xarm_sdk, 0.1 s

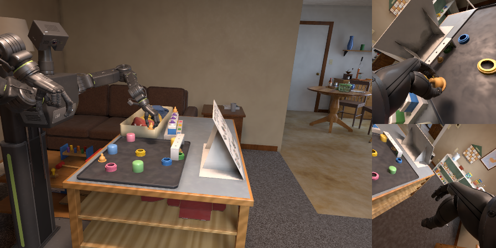R 384 -473 333, 0 0 -100, 96 29 0, 56, tips 13 5 105, 20 74 105, 5 74 105, -9 34 55, -18 33 50. L 516 161 121, 0 -1 -100, -98 21 0, 20, tips 12 -23 104, 20 -56 105, 5 -55 104, -9 -35 47, -18 -35 43. Base. Camera 839 -1154 521, -10 96 -27, 99 11 4
right.set_servo_cartesian([383.6, -473.1, 332.7, -179.9, 0.1, 107.1])
right.set_gripper_position(593)
right.move_thumb(12.9, 4.8, 104.7)
right.move_index(20.3, 73.5, 105.4)
right.move_middle(5.1, 73.8, 105.2)
right.move_ring(-8.6, 33.6, 55.1)
right.move_little(-17.9, 32.8, 49.8)
left.set_servo_cartesian([516.1, 160.7, 120.6, -179.9, -0.4, -102.1])
left.set_gripper_position(213)
left.move_thumb(11.6, -23.0, 104.1)
left.move_index(19.6, -56.2, 105.0)
left.move_middle(4.8, -55.2, 104.4)
left.move_ring(-8.7, -35.2, 47.2)
left.move_little(-18.3, -35.1, 42.9)
base.move(0.0, 0.0, 0.0)

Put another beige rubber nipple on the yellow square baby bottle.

right.set_servo_cartesian([383.7, -472.8, 332.8, -179.9, 0.1, 107.1])
right.set_gripper_position(595)
right.move_thumb(13.0, 4.8, 104.7)
right.move_index(20.3, 73.5, 105.3)
right.move_ring(-8.7, 33.8, 55.2)
right.move_little(-17.5, 33.0, 49.7)
left.set_servo_cartesian([530.8, 228.0, 134.3, -180.0, -0.2, -102.0])
left.set_gripper_position(57)
left.move_thumb(12.6, -35.8, 100.0)
left.move_index(18.6, -48.3, 102.9)
left.move_middle(5.3, -49.4, 102.4)
left.move_ring(-8.8, -35.3, 46.9)
left.move_little(-18.0, -35.1, 43.0)
base.move(0.0, -0.1, 0.0)
